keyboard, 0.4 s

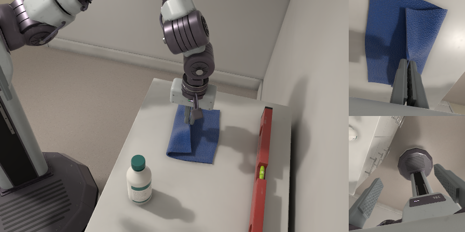R -329 432 397, 0 100 0, -86 0 -51, 104. L 76 703 597, -1 100 1, -98 -1 21, 3. Camera 742, 4 75 66, 100 -5 0

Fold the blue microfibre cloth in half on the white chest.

L> d45 f5 s10 i1 j5 z3
